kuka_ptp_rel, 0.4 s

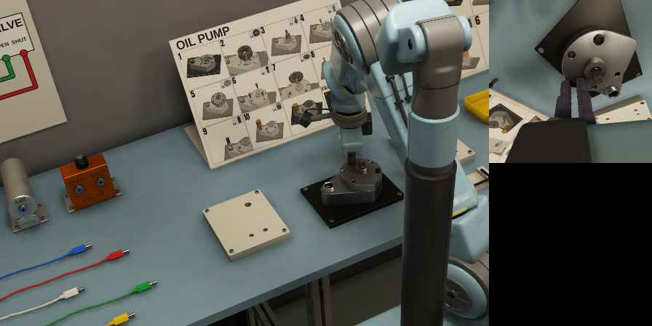R joints -22 25 -33 119 7 49 82, 479 -30 73, 0 -1 -100, -89 46 0, 9. Torso joints 437. Camera -518 540 972, 75 -25 -61, -40 -91 -12

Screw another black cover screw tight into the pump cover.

PTP_REL {A1 -9.55, A2 3.64, A3 -13.68, A4 0.50, A5 9.00, A6 3.19, A7 32.58}
GRIP(0.5)
